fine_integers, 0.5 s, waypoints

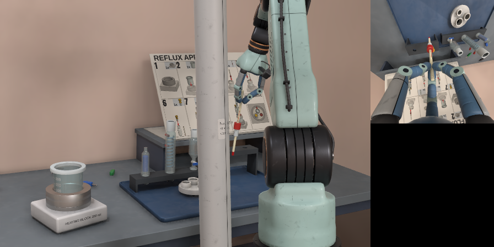R 520 -235 1149, 28 12 -95, 56 79 27, 3, tips 0 -11 147, 8 4 146, -8 4 146. Base. Camera -776 640 1403, 86 -46 -21, -46 -89 3
51965,-23487,114946,9049,27471,3049,296,0,-1107,14681,799,385,14643,-773,353,14577,0,0,0

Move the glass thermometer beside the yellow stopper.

55598,-28007,117030,13472,25341,2334,0,0,-421,14354,155,-175,14229,-240,38,14287,5,8,0
